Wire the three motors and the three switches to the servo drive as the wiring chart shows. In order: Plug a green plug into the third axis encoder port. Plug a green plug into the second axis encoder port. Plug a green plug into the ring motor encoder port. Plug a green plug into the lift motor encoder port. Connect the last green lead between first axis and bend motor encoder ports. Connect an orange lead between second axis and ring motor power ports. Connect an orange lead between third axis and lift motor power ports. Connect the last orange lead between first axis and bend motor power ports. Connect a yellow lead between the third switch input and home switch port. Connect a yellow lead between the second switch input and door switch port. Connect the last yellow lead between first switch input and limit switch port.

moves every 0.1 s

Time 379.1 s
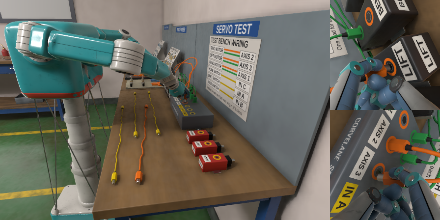C523 R525583487544571555588453491000t500526579i517500626m500519627r515500593e473520396 L512586570565563458424552461000t500474579i514500624m500476628r515500592e422512620

L500498500
L500499500
L499499500
hold
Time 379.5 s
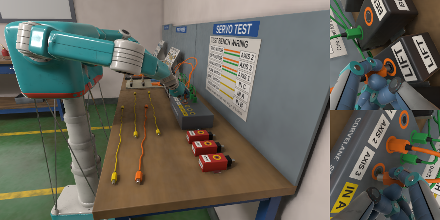C523 R525583487544571555588453491000t500526579i517500626m500519627r515500593e473520396 L512586570565563458424552461000t500474579i514500624m500476628r515500593e423512619

L499499500
hold
hold
hold
L499499500
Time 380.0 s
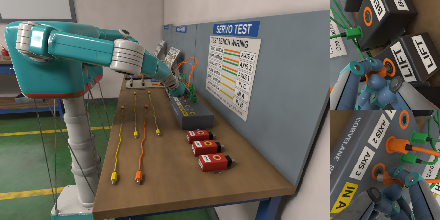C523 R525583487544571555588453491000t500526579i517500626m500519627r515500593e473520396 L512586570565563458424552461000t500474579i514500624m500476628r515500592e423513619

hold
L499499500
L499499500
L499499500
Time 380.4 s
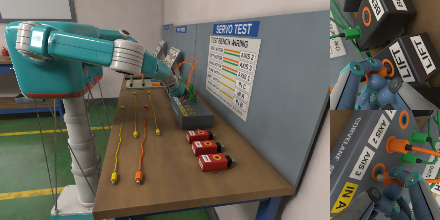C523 R525583487544571555588453491000t500526579i517500626m500519627r515500593e473520396 L512587570565563458424552461000t500474579i514500624m500477628r515500593e423513619

L499499500
hold
L499500500
hold
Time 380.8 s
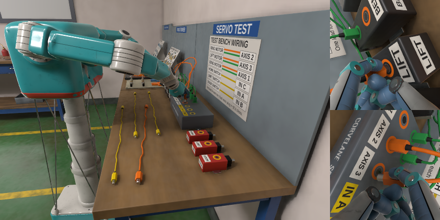C523 R525583487544571555588453491000t500526579i517500626m500519627r515500592e473520396 L512587570565563458424552461000t500474579i514500624m500477628r515500593e423513619

L499500500
Li491500496
L499500500i490500495m500513496
hold
L499501500
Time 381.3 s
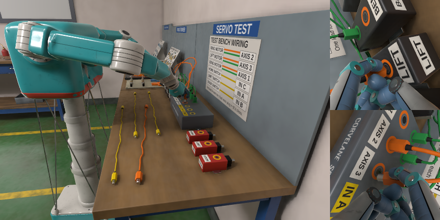C523 R525583487544571555588453491000t500526579i517500626m500519627r515500593e473520396 L512588570565563458424552461000t500474579i514500623m500477628r515500593e423514619

hold
hold
L500501501
hold
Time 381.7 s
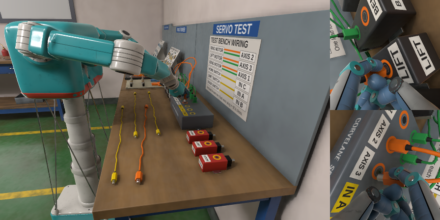C523 R525583487544571555588453491000t500526579i517500626m500519627r515500593e473520396 L512588570565563458424552461000t500474579i514500623m500476628r515500593e423514619

L499502501
hold
hold
hold
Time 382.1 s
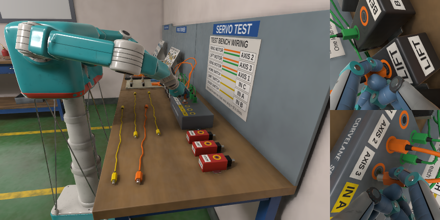C523 R525583487544571555588453491000t500526579i517500626m500519627r515500593e473520396 L512588570566563458425553461000t500474579i514500623m500477628r515500592e423514619

R499499500502500499500
R499499500503500498500
R499500500504500497500
R498500501506500497500
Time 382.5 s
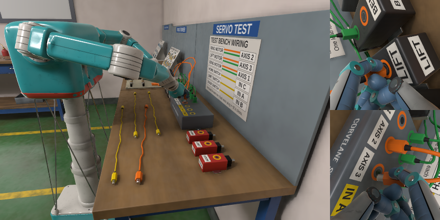C523 R525584487546567559586451488000t500526579i517500626m500519627r515500593e472522394 L512588570566563458425552461000t500474579i514500623m500477628r515500593e423514619

R498501500507500496500
R499501500507500495500
R499501501507500495500
R499500501507500496500
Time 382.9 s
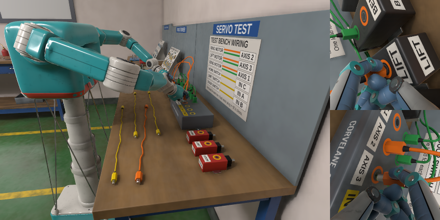C523 R525585487550557566583447483000t500526579i516500626m500519627r515500593e469531391 L512588570566563458425552461000t500474579i514500623m500477628r515500593e423514619

R499500500507500496500
R499500500507500496500
R499500500505501497500
R499500500504501498500
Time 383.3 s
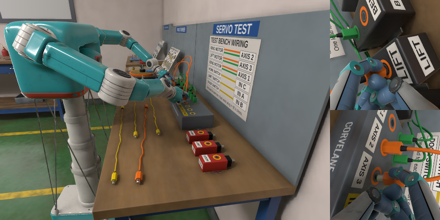C523 R525585487553549570580445478000t500526579i516500626m500519627r515500593e465540388 L512588570566563458424552461000t500474579i514500623m500477628r515500593e423514619

hold
hold
R500498500500500499500
hold
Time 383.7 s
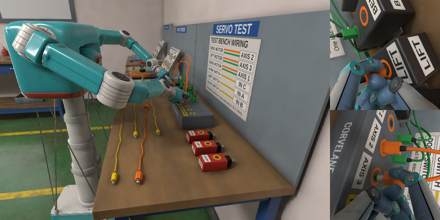C523 R525585487553547570580444477000t500526579i516500626m500519627r515500593e464542388 L512588570566563458424552461000t500474579i514500623m500476628r515500593e423514619

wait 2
R500498501
R500498503
R500498503
R500499501
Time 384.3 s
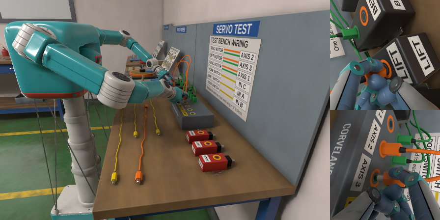C523 R525585488553547570580444477000t500526579i516500626m500519627r515500593e464542388 L512588570566563458424552461000t500474579i514500623m500477628r515500593e423514619

Re503495500
R500500500
hold
R499499500
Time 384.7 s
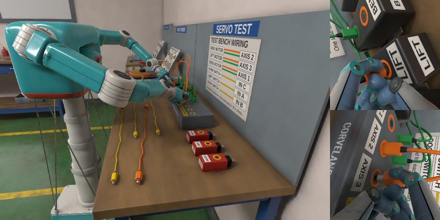C523 R525586488553547570580444477000t500526579i516500626m500519627r515500593e465541389 L512588570566563458424552461000t500474579i514500623m500476628r515500593e423514619

R499499500
hold
R499499501
R499500501
hold
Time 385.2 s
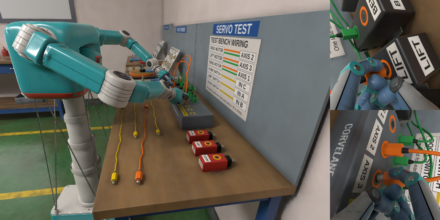C523 R525586488553547570580444477000t500526579i516500626m500519627r515500593e464541389 L512588570566563458424552461000t500474579i514500623m500477628r515500593e423514619

R500500500
R500500499
R499500499
R499500499
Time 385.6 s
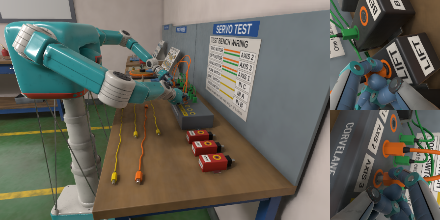C523 R525587488553547570580444477000t500526579i516500626m500519627r515500593e464542389 L512588570566563458424552461000t500474579i514500623m500476628r515500593e423514619

R499500499
R499500499
R498500499
R498501499
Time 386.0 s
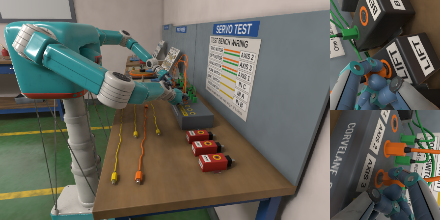C523 R525587488553547571580444477000t500526579i516500626m500519627r515500593e464542388 L512588570566563458424552461000t500474579i514500623m500476628r515500592e423514619

R498501498
hold
R499501499
R499501499
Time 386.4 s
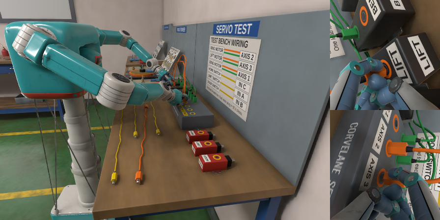C523 R524588487553546571579444477000t500526579i516500626m500519627r515500593e463543388 L512588570566563458424552461000t500474579i514500623m500476628r515500593e423514619

R499501499
R499501499
hold
R499501500
hold
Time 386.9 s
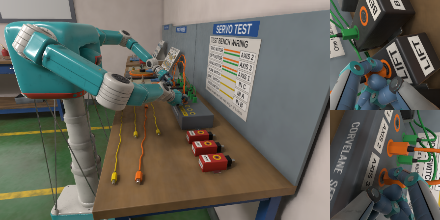C523 R524588487554546571579444477000t500526579i516500626m500519627r515500593e463543388 L512588570566563458424552461000t500474579i514500623m500476628r515500593e423514619

R500501500
hold
hold
Li506500500m500498500
Lm500494499
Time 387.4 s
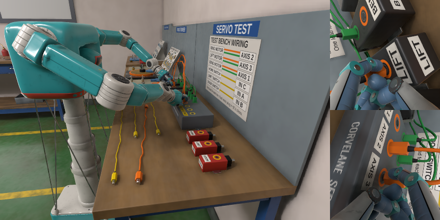C523 R524588487554546571579444477000t500526579i516500626m500519627r515500593e463543388 L512589570565563458424552461000t500474579i514500623m500476628r515500593e423514619

Li506500499m500494499
Li506500499m500494499
Li507500499m500499499
Li509500501m500501499
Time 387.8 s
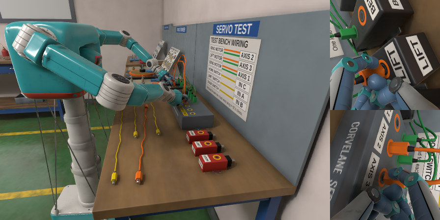C523 R524588487553546571579444477000t500526579i516500626m500519627r515500593e463543388 L512589570565563458424552461000t500474579i522500622m500470627r515500593e423514619

Li508500501m500501498
Lm500499498
hold
Lm500499499r503500492
Lm500500499
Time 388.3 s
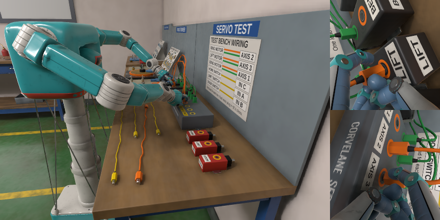C523 R524588487553546571579444477000t500526579i516500626m500519627r515500593e463543388 L512589570565563458424552461000t500474578i529500623m500471624r515500593e423514619

Lm500500499
Ri505500500m500504500
Ri506500500m500507500
Ri506500500
Ri506500499m500508500r505500490
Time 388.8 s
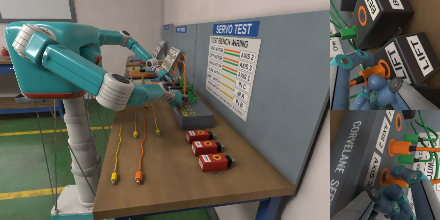C523 R524589487553547570580444477000t500526580i520500626m500524627r515500592e463543388 L512589570565563458424552461000t500474579i529500623m500470623r515500593e423514619

Ri509500500m500504500r506500488
Ri507500501m500501501
Ri504500501m500499500
Rt500498506r505500489 Lr503500492
Rm500499500
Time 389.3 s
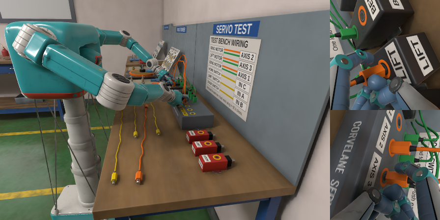C523 R524589487553547570580444477000t500526579i528500626m500527627r515500592e463543388 L512589570565563458424552461000t500474578i529500623m500470623r515500592e423514619

hold
R499498500
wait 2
R499496500 L499496500
R499493500r505500489 L499493500
R500490501498500501500m500501499 L500489500
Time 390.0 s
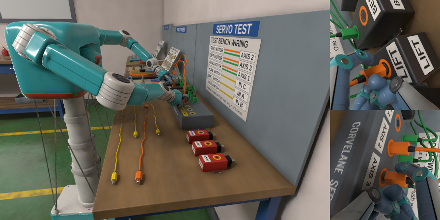C523 R524588487553547570580444477000t500526578i528500626m500527627r515500592e463543388 L512588570565563458424552461000t500474579i529500623m500470623r515500592e423513619

R501488502496499502500i501500498m500503498 L500487500501500500500
R503487502492499503500i503500498m500505499 L501487500502500500500
R504488502488499503500m500504498 L501488500502500500500
R504490502487500503500i502500499m500502498 L502490500502500500500
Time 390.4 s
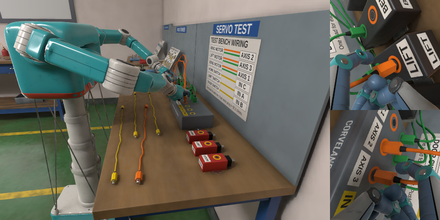C523 R526583488551557565582445484000t500526579i529500625m500530625r515500592e469530391 L513583570565564459424553462000t500474578i529500623m500470623r515500592e422511620

R503492502489500504500m500500498 L502493500502500500500
R501495501493500503500i500500499
hold
R499498500
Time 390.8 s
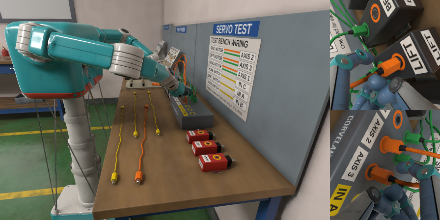C523 R527582488548565558584447490000t500526579i530500623m500530624r515500592e472522395 L513582571565565460424554463000t500474579i529500623m500470623r515500592e422511620

hold
Li492500501m500508500
Li494500501m500506501
Li494500501m500506501
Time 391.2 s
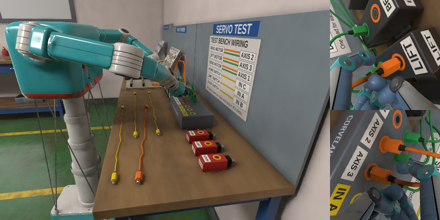C523 R527582488548565558584447490000t500526578i530500623m500530624r515500592e472522395 L513582570565565460424554463000t500474579i525500624m500475624r515500592e422511620

Li493500500m500507500
Li492500500m500508500
Li492500499m500509499
Li491500498m500509498
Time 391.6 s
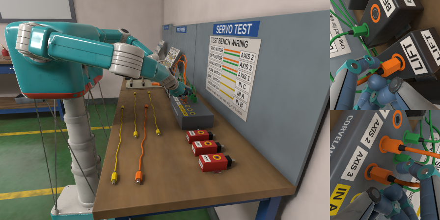C523 R527582488548565558584447490000t500526579i530500623m500530624r515500592e472522395 L513582570565565460424554463000t500474578i517500624m500483624r515500592e422511620

Li490500497m500510497
Li490500497m500510496
Li490500497m500510496
L499498500i490500496m500510496
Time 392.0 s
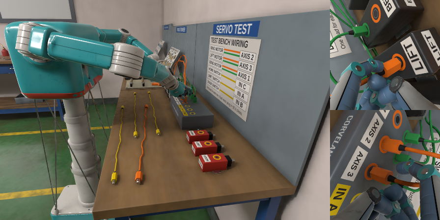C523 R527582488548565558584447490000t500526578i530500623m500530624r515500592e472522395 L513582570565565460424554463000t500475579i511500623m500487623r515500592e422511620

Li490500496
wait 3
L499499500
hold
hold
Ri494500501m500494501
hold
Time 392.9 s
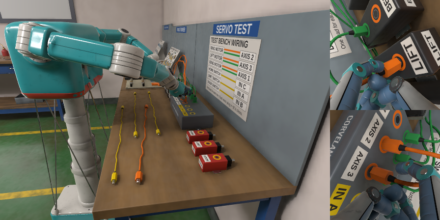C523 R527582488548565558584447490000t500526578i528500624m500528624r515500592e472522395 L513582570565565460424554463000t500475579i511500624m500487623r515500593e422511620

Ri494500501m500494501
Ri493500500m500492500
Ri492500499m500492499
Ri491500499m500491499
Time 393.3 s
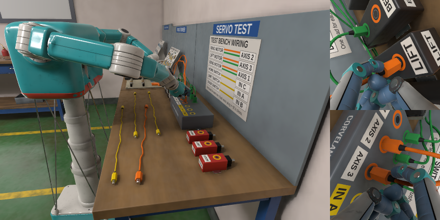C523 R527582488548565558584447490000t500526578i520500624m500519624r515500592e472522395 L513582570565565460424554463000t500475579i511500624m500487623r514500593e422511620

Ri491500498m500490498
Ri491500498m500490497
Ri491500498m500490497
Ri491500498m500490497
Ri490500497m500490496
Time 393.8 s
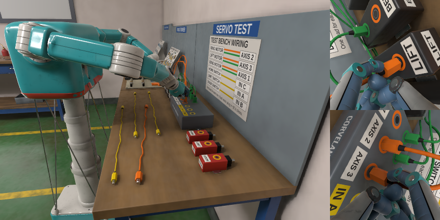C523 R527582488548565558584446490000t500525579i513500624m500513624r516500592e472522395 L513582570565565460424554463000t500475579i511500624m500487623r515500593e422511620

Rm500489495
hold
L500500500
L500501500
L500502500501500500500
hold
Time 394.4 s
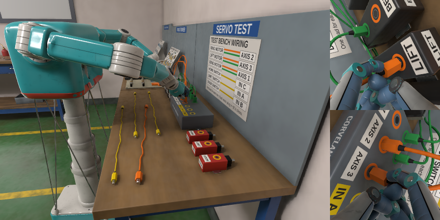C523 R526582488549565558584446490000t500525579i512500624m500513624r515500592e472522395 L514582570565565461424554463000t500475579i511500624m500487623r514500593e422511620

L499503501
L499503501
L499504501
hold
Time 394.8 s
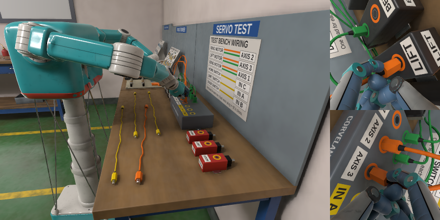C523 R526582488549565558584446490000t500525579i512500624m500513624r516500592e472522395 L513582570566564461425554463000t500475579i511500624m500487623r515500593e422512620

L499504501
L500505501
hold
L499506501
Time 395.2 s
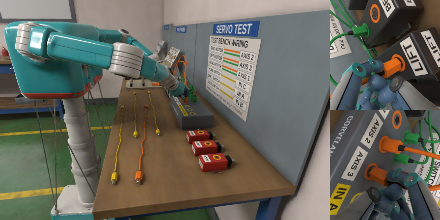C523 R526582488549565558584446490000t500525579i512500624m500513624r515500592e472522395 L514582570566564460425554463000t500475579i511500624m500487623r515500592e422512620

L499506501
L499507501
hold
L500507501
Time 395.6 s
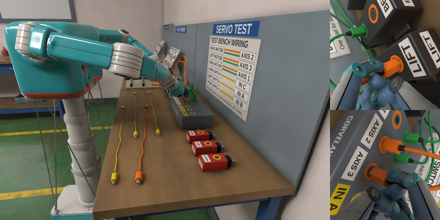C523 R526582488549565558584446490000t500525579i512500624m500513624r515500592e472522395 L514583570566564460425554463000t500475579i511500624m500487623r515500593e423513620

hold
L499506502
L498507502
hold
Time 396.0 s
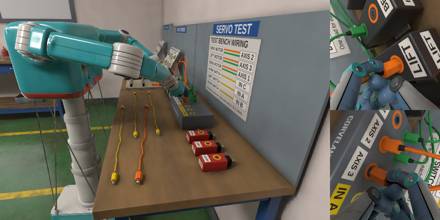C523 R526582488549565558584446490000t500525579i512500624m500513624r515500592e472522395 L514584570566564460425555463000t500475579i512500624m500487623r515500592e423513619

L498508502
hold
L498509502
hold
L497510502
hold
L498511502
L498512502
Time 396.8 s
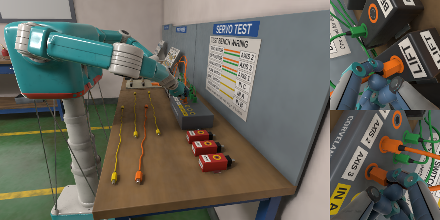C523 R526582488549565558584446490000t500525579i512500624m500513624r516500592e472522395 L514584570567563460425555463000t500475579i512500624m500487623r515500593e423513619

L500500501500500500500
L499499501500500501500
hold
L499501501501500501500
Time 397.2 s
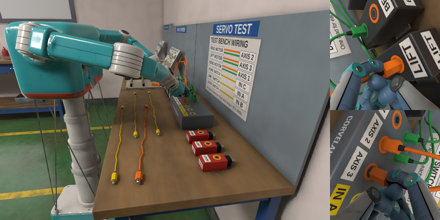C523 R527582488548565558584447490000t500525579i512500624m500513624r515500593e472522395 L514584570566563460425555463000t500475579i512500624m500487623r515500592e423513619

hold
hold
L498501501501500501500
R500500500 L498501501501500502500
L498501501
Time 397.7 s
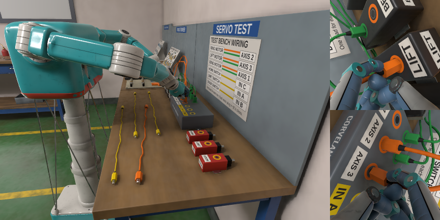C523 R527582488549565558584446490000t500525579i512500624m500513624r515500592e472522395 L514584570566564460424554463000t500475579i512500624m500487624r514500593e423512619

R499501500
hold
R499502500
hold
R500503500
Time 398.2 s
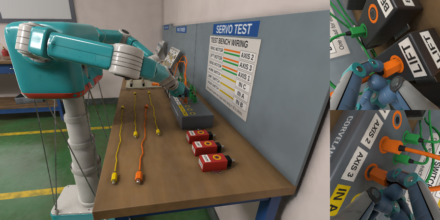C523 R526582488549565559584446490000t500525579i512500624m500513624r515500593e472522395 L514584570565564460424554463000t500475579i512500624m500487624r515500592e423512619

R500504500
hold
R499504499
R499505499
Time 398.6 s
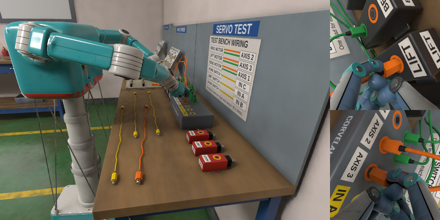C523 R527582488549565559584446490000t500525579i512500624m500513624r515500592e472523396 L514584570565564460424554463000t500475579i512500624m500487624r514500593e423512619

R499506499
Rt500498506
R500506499
R500507499
